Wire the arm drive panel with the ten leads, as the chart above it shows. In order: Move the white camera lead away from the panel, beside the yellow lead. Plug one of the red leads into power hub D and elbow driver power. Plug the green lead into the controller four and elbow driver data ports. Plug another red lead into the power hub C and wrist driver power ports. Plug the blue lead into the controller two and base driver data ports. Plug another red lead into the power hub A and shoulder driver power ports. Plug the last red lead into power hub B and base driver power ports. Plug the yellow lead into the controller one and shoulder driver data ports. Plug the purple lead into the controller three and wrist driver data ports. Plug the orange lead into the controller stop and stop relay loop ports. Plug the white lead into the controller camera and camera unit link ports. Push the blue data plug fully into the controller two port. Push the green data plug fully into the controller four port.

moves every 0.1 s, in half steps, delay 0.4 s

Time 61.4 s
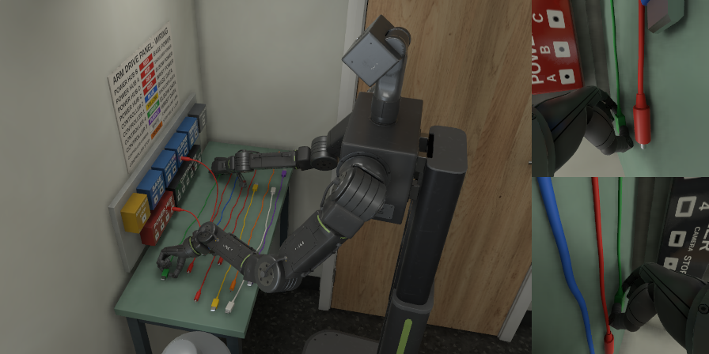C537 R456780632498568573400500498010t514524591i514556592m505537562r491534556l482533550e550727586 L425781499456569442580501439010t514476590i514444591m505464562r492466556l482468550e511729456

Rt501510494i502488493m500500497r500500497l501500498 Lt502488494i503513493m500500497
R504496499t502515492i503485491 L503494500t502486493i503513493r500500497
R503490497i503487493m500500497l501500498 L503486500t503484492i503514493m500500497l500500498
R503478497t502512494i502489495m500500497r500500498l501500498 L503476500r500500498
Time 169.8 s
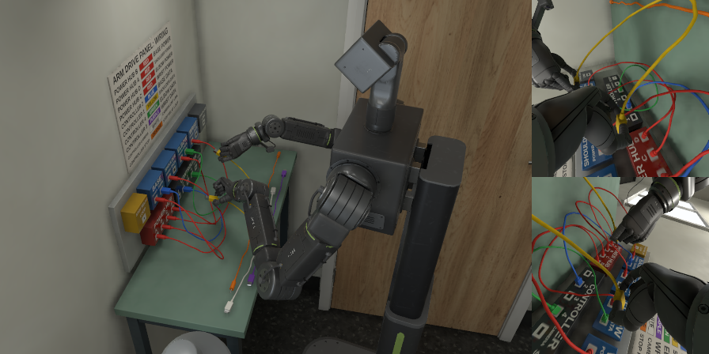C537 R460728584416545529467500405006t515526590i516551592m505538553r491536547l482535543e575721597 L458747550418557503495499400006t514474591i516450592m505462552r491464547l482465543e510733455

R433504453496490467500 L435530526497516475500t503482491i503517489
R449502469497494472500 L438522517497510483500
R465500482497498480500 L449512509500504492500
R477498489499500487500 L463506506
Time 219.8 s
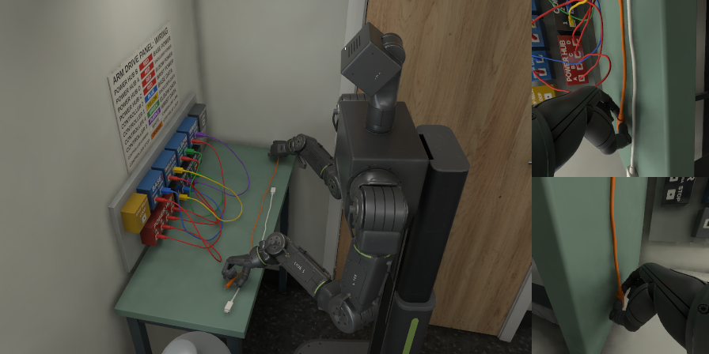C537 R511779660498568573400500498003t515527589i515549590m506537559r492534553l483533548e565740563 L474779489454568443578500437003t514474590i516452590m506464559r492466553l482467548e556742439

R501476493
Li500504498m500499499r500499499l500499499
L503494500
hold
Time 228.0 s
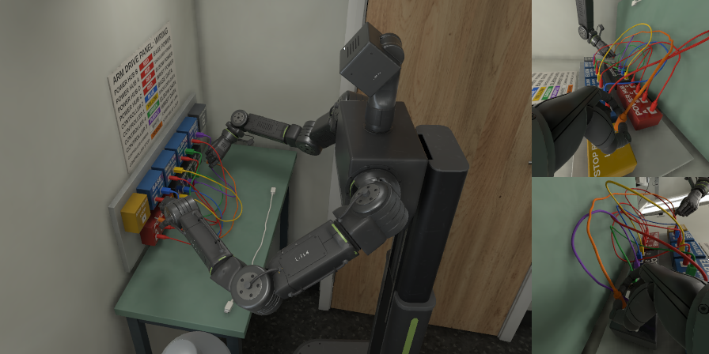C537 R447762620441579516476501403002t515528590i517548592m506538553r492536547l482535543e538718597 L427732506434574513480500402002t514472590i517452592m506462553r492464547l482465543e498704422

Rt500505498
hold
hold
R500496497500500492500 L500500497497504492500
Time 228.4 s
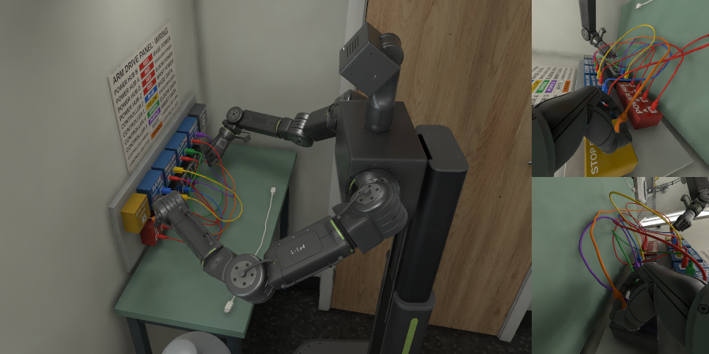C537 R446763621441580508486499401003t515528591i516548592m506538553r492536547l482535543e532712600 L424732507440579513479500402003t516473591i516452592m506462553r492464547l482465543e496701426

R497496497499502484500e477476506 L497500497494506483500
R497496497499504482500 L494498497494508477500
R496496499499504482500 L496498499496508479500
R494496500 L496498499497506486500
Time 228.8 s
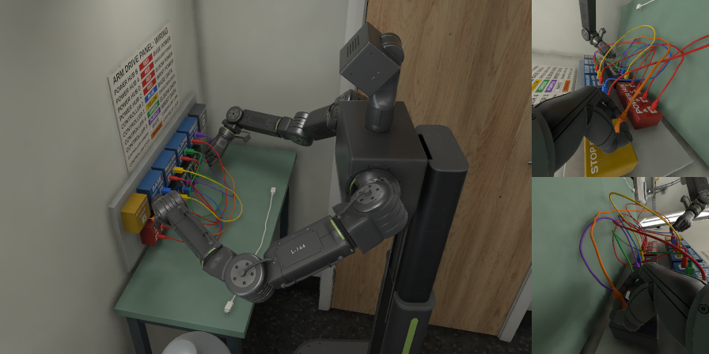C537 R446763621441580508486499401003t514528591i516548592m506538554r492536548l482535544e532712600 L424732507440579513479500402003t516473591i515452592m506462554r492464548l482465544e496701426

R493496499e467474501 L494498500
R492498497 L492498500
R492496500500500497500 L489498500
R492498500 L487498501
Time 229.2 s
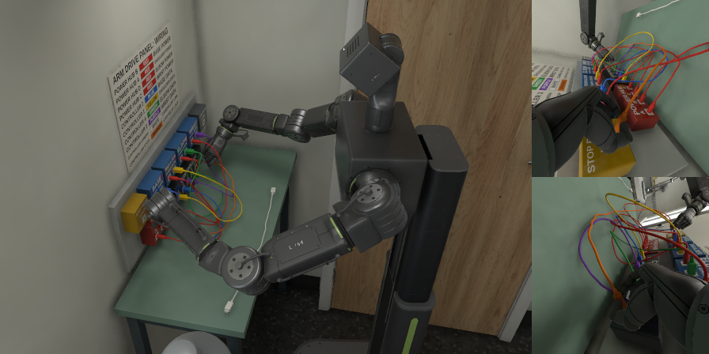C537 R445763621449586508484500401003t514528591i516548592m506538554r492536548l482535544e528708600 L423732507450586513475500403003t516473591i515452592m506462554r492464548l482465544e493698431

R492498500 L489498500
hold
Rm500500501
Rt501507497i501493497m499500500 Lt499495498m500501501r500501501
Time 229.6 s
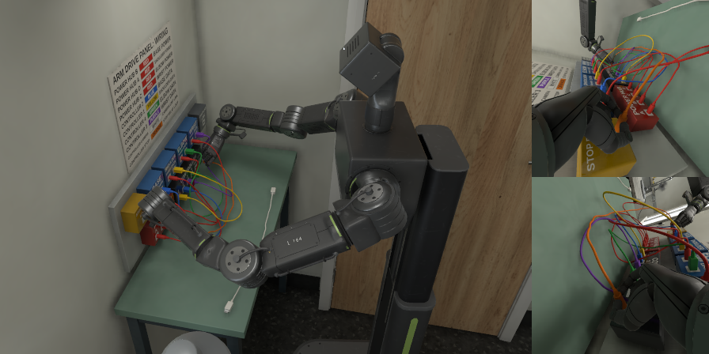C537 R444763622451587508484500401003t514528591i516548592m506538554r492536548l482535544e524705600 L422732507452587513474500403003t516473591i515452592m506462554r492464548l482465544e492696434

Rt501508497m500500499r500500499
Rt501509496i501492496l500500499
Ri501491495 Lr499500500
R500496494500500503500t500510496 Lt500493497i501506497m500499499r499499499
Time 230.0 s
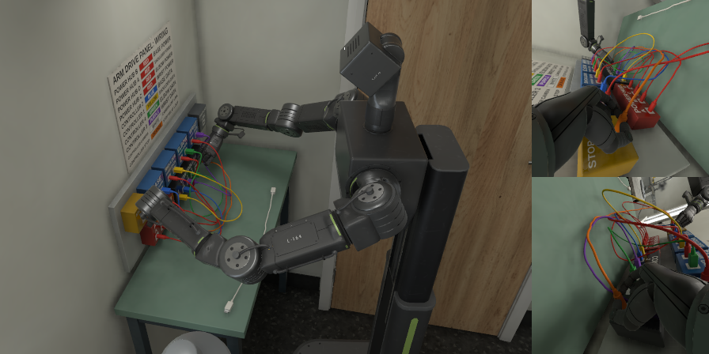C537 R443763622451587508484500401003t515528591i516548592m506538554r492536548l482535544e522703600 L420732507452587513474500403003t516473591i515452592m506462554r492464548l482465544e492696435

R499496496501502510500 L499498499501500510500t500492497i501507496l500500499
R497496497504502518500 L497500497503502517500i502508496r500499498
R497496497506502525500 L497500497504502527500t500491496i502509495m500500499l500499499
R499496496506502531500 L497500497506504531500
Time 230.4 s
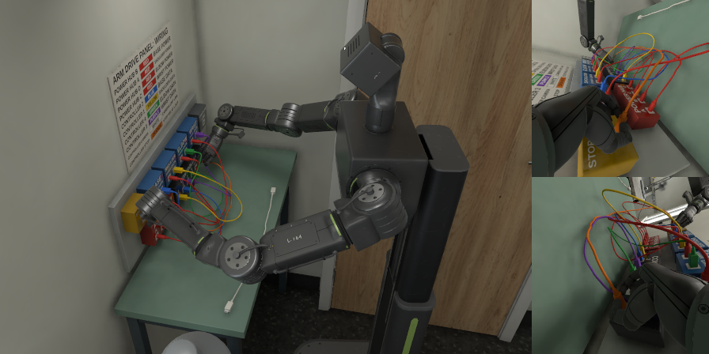C537 R443763622451587508484500401003t515528591i515548592m506538553r492536547l482535543e522703599 L420732507452587513474500403003t516473591i515452592m506463554r492465549l482466544e492696435

R499496496506502534500t500507497i501493497 L497500497506504534500
R500496497506502534500t500506497i501494497 L499500499507502533500
Rt500507496i502493496 L500498497504502524500t499492497i501508496
R500496497503500514500t500508496i502492496 L500498497t499493497i500507496
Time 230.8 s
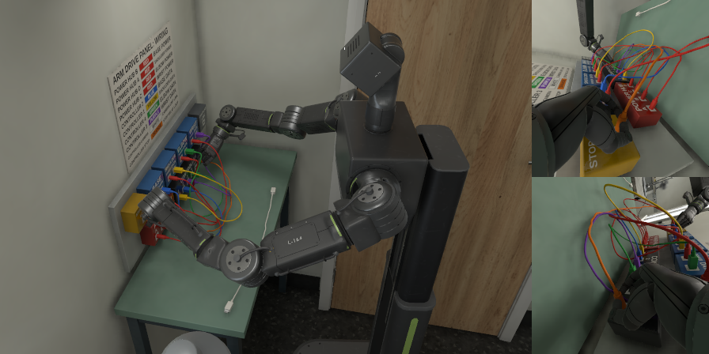C537 R442762622443582510483500401003t515528591i515548592m506538553r492536547l482535543e528708600 L420732507444582514474499403003t516473591i516452592m506462553r491464547l482465543e493698432

Ri501493496 Lt499494497i500506497
Rt499507497i500494497 L500498497501500501500t499492496i501507496
Ri500493497 Li502508496
Rt499508496i501492496 L500500497t499491495i501509495
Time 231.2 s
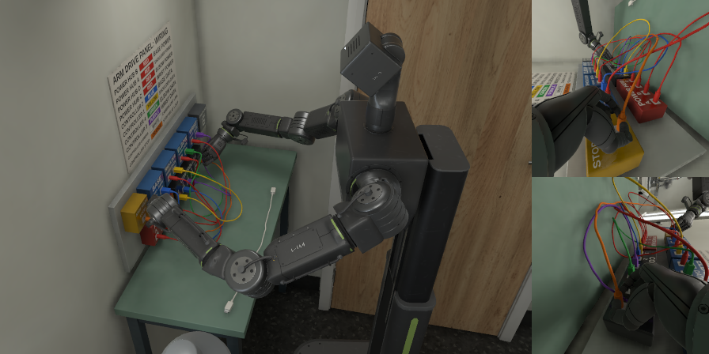C537 R441762622432572513482501402003t516527591i515548592m506538553r492536547l482535543e533712600 L419732507433572517473498404003t516473591i516452592m506462553r491464547l482465543e495701429

Rt500511494i502490494 Lt499488495i501511494
R497498500t501518490i504484489m500500501r500500501l500500501 L497500500t501482490i503516489m500500501r500500501l500501501
R493498499t502523486i505480485 L493500499500502500500t502478486i505520485
R489498500500498500500t502523485i505479485r499500500 L490498499
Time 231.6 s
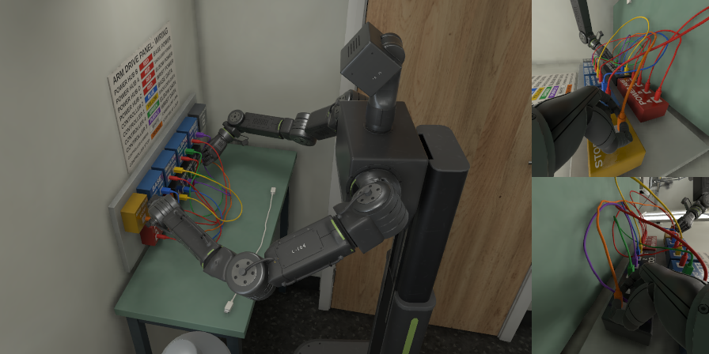C537 R441762622430570513483501402003t516527591i515548592m506538553r492536547l482535543e534712600 L419732507431570518473498404003t516473591i516452592m506462553r491464547l482465543e496702428

R487500501m500500499 L486500500t501477486m500500499r500500499
R484500501l500500499 L483500500500502500500l500499499
R483500503 L483500500t501477485
R482500501 L482500501
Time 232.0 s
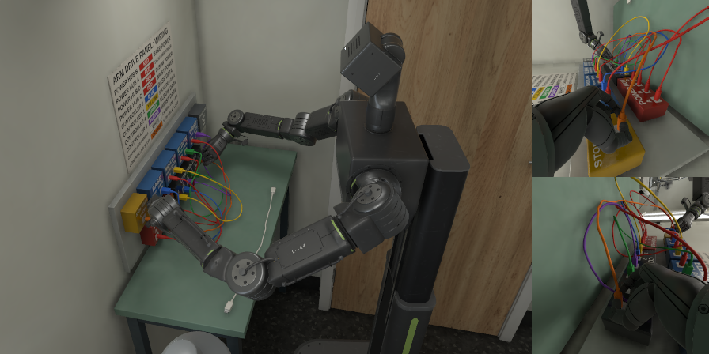C537 R441762622430570513483501402003t517528591i515548592m506538554r492536548l482535543e533712600 L419732507431570518472498404003t516473591i516452592m506462554r491464548l482465543e496702429

R484500501 L483500500
R487500501
hold
hold
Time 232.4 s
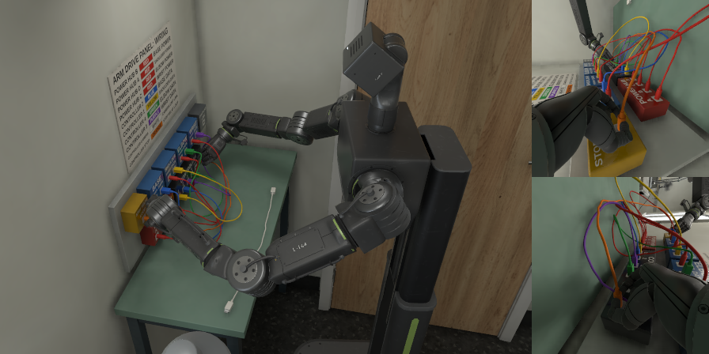C537 R440762622430570512484500401002t518528591i515548592m506537553r491536548l481535543e530710599 L418732508431570519471498404002t517472591i515452592m506462553r491464547l481465543e495701431

R487500501501500499500
hold
hold
R489500500500500500500
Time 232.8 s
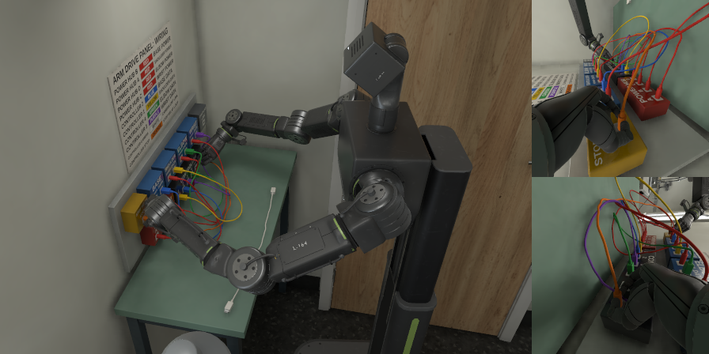C537 R439761622430570512484500401002t518528591i515548592m506537553r491536547l481535543e528710599 L417732508431570519471498404002t518472591i515452592m506462553r491464547l481465543e495701432

hold
Lt499478485
R494500500 L492500497
R499500499t500522485 L499500496t499483489i504517489
R500500497t499518489i503484489m500500502r500500501l500500501 Lt499494497i501506497
Rt497507496i501495496m500499506r501499504l501498505 L501500496t500501500i500499500
R500500497t496499499i499503499m500500507r501498507l501498504 Lt500502500
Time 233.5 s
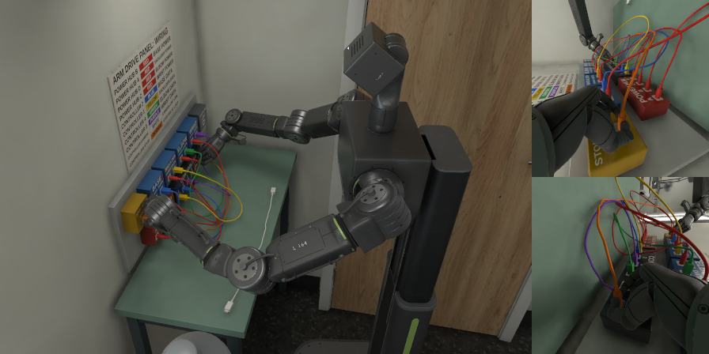C537 R439761622430570512484501401002t519528591i515548592m506537553r491536547l481535543e528709599 L417732508431570519471498404002t518472591i515452592m506462553r491464547l481465543e495701432

R501498496t496498500i499505500l501499506 L501498496t500503500i500498500
R501492496t495498500i499505501m500500502r500499504 L501494496t500503500i500498500
R504488496m500500502 L504488496
R507484496500504500500i500501500l500500502 L511482494t500501500i499499500
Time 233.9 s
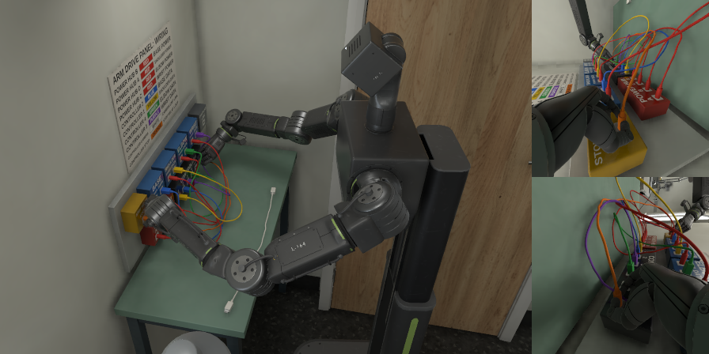C537 R439762622430570512484501401002t518528590i515549591m506537558r492534551l482533546e530710599 L417732508431570519471498404004t518473591i515450592m506462553r491464547l481465543e495701430

R508484494500508500500t501500500i500499500m500500502 L518478496501500499500
R511484491500516500500i500499500 L530472493t499499500i500499500m500500502r500500501l500500501e501492473
R514480489500524500500 L538466490504496499500t498499500m500500505r500501504l500501503
R518474484500534500500l500500499 L544470487503488500500t498499500r500503504
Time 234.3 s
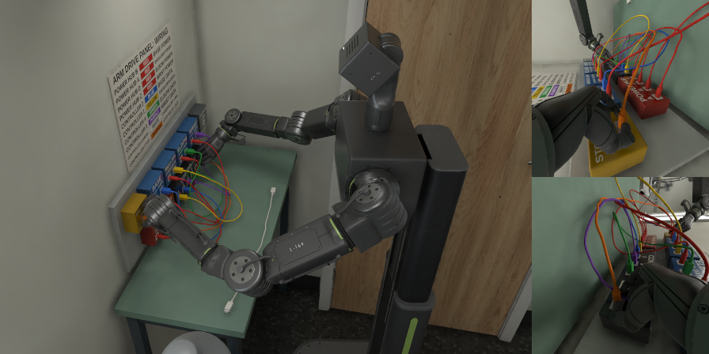C537 R439761622430570512484501401007t513526590i515554592m506537561r492533555l482533550e531711600 L417731507431570519471498404008t518476591i515448592m506462553r491464547l481465543e495701430

R521468482499540501500 L548476486503478500500t498499500m499500505r500502505l501502505
R528466477500546503500 L549486484501470501500m499500504r500500503l501501503
R534468472500550503500 L548490486501466501500m500501504r500500503
R537468469501552504500 L547494484501464501500t499500500m500500502l500500501
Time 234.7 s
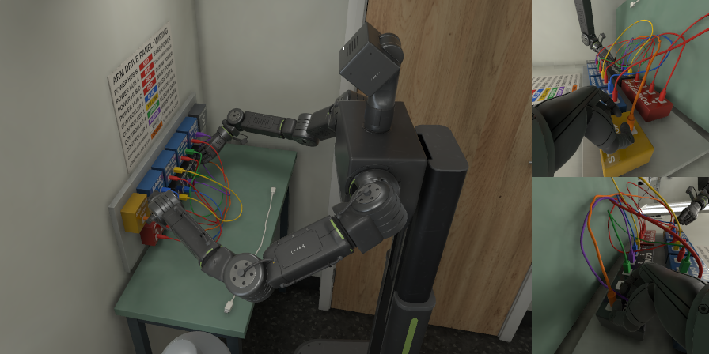C537 R440759622432571519475501403007t514526590i515553592m506537562r492533555l482533551e537713601 L421727507432570519472499404007t517475591i515447592m506463556r492465549l481465544e495700426

R538470465500552506500 L547494484501464501500m500500502r500500502l500500501
R540470463500550506500 L545496483501462501500l500500501
R538470465500550506500 L544494484500462503500r500500501l500500501
R538472467501552504500 L544494484500462503500
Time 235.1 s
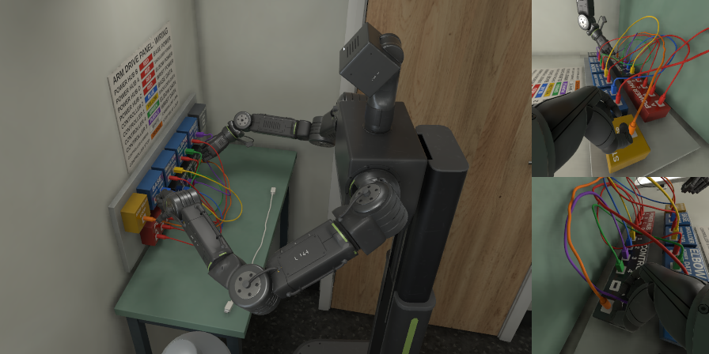C537 R445755619439571536451502413007t514526590i515553592m506537562r492533555l482533550e550716603 L428725504429570508487499401006t515474591i515447592m505463561r492466554l482467548e498702420

R540472469501554504500 L545494486500462503500
R551468469501552501500 L544496487500462503500
R566464467501548501500 L542494486501464501500l501501501
R576464469501542501500 L538494487501468501500
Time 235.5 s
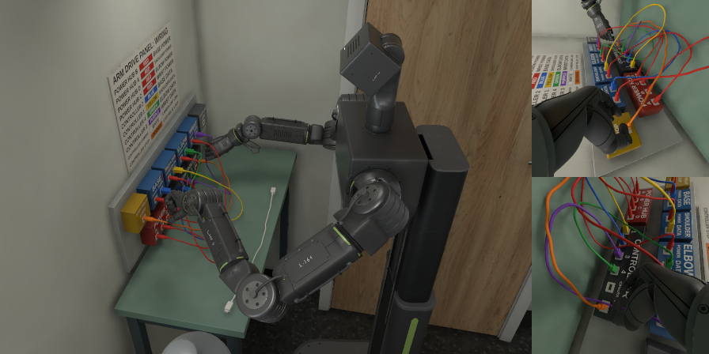C537 R451750614449569551430501429007t514526590i515553592m506537562r492533555l482533550e561719602 L435724502428569494508499400006t515474591i515447592m505463562r492466555l482467549e502707418

R579468472501532501500 L533496490500474500500
R568474477501524499500 L525496491499480501500
R551482483501516499500 L518498493499484501500
R531488489
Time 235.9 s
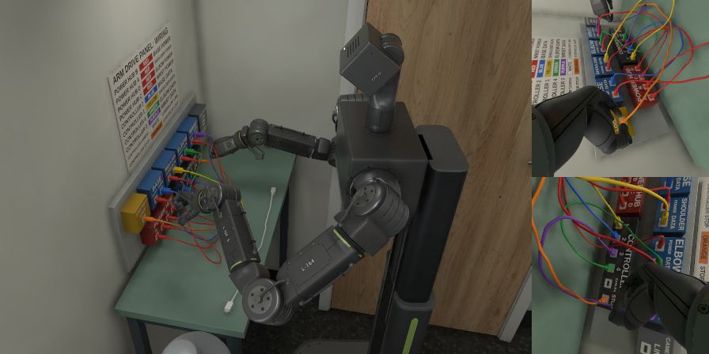C537 R461745609465568564412500452007t514526590i515553592m506537562r492533555l482533550e567730588 L442724499431569479529500404006t515474591i515447592m505463562r492466555l482467550e506714420

hold
hold
hold
hold
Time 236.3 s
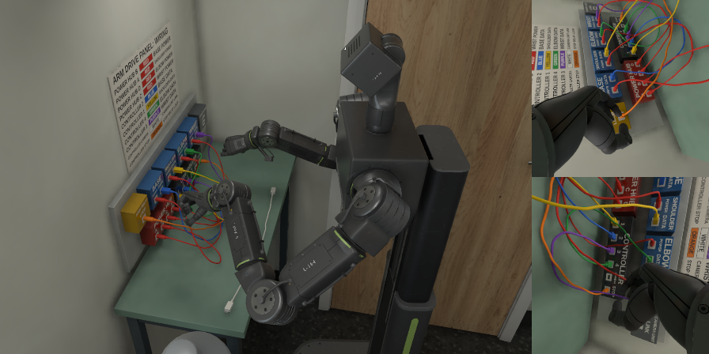C537 R470741607472568568407500462007t514526590i515553592m506537562r492533555l482533550e573733582 L445723498433568472538500408006t515474591i515447592m505463562r492466555l482468550e507716422

hold
hold
R501500496
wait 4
R514502494500502500500t500496500i500504500 L514508489500496500500t499504500i499496500
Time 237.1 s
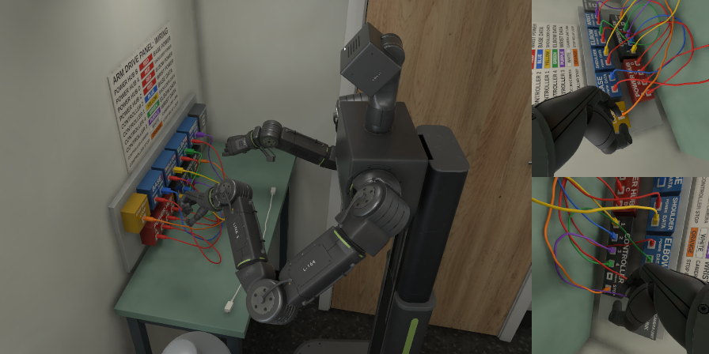C537 R470741606473568568407500463007t514526590i515553592m506537562r492533555l482533550e573733582 L445723498433568471539500408006t515474591i515447592m505463562r492466555l482468550e507716423

R530504490500504500500e523506480 L525518480500492500500
R551508483500506500500e542506469 L542534466500486500500t500504500
R569510479500508500500e561504459 L555544453500482500500
R589514473500510500500e581500448 L571560440500476500500
R603516470500512500500 L583570431500470500500e583550462
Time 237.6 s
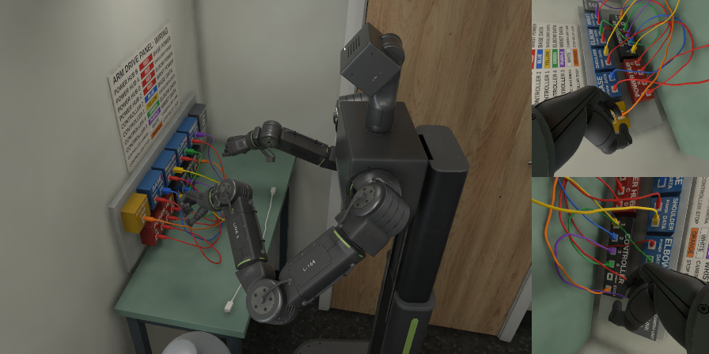C537 R471741606473568568407500463008t514525590i515554592m506537562r492533555l482533550e573733581 L445723498433568471539500408008t514475591i515446592m505463562r492466555l482468550e507716422

R612520467500514500500 L592578425500468500500e622572474
R612528467500514500500e613470443 L597582422500466500500e647578486
R598550479500516500500e602462460 L589592425500466500500e663574498
R578574493501516499500e582458486 L578602431497466500500e668564512
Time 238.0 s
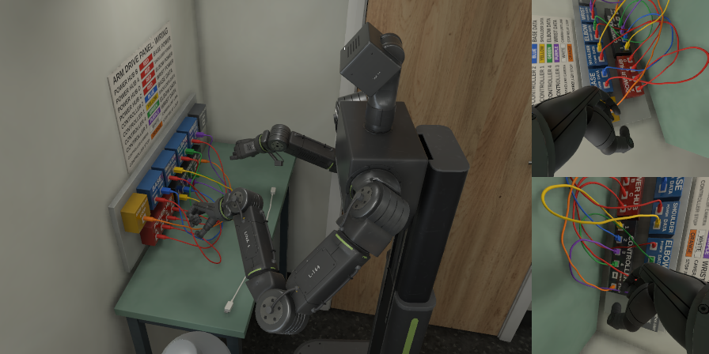C537 R480743603475568569406500466012t514522590i515557592m506537562r492533555l482533550e582734576 L453730491436568466547500412013t514479591i514443592m505463562r492466555l482468550e514720418

R555590507501516499500e552468493 L555612442497468500500e660552532
R538596513500514500500e533480496 L537616455497470500500e644540548
R527586516500510500500e517490497 L523606466497476500500e606526544
R518572513500508500500e507496496 L516590473497480500500
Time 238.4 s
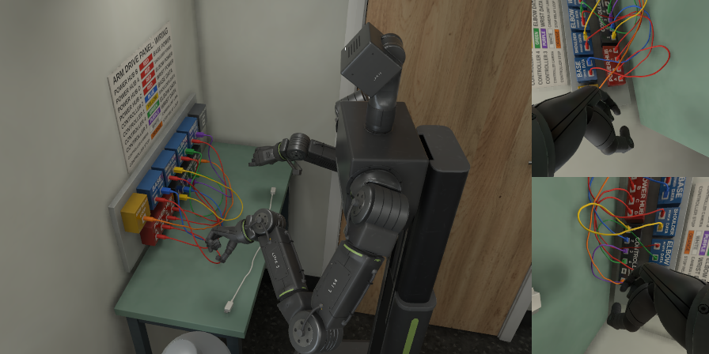C537 R497748598480568570404500473012t514522590i515557592m506537562r492533555l482533550e599730566 L467743479442569456561501421013t514479591i514443592m505463562r492466555l482468550e534731414

R514552508500506500500e503500497 L510566482
R510534504e501500501 L506544486500492500500
R506518503e500498503 L504524493
Re499498504
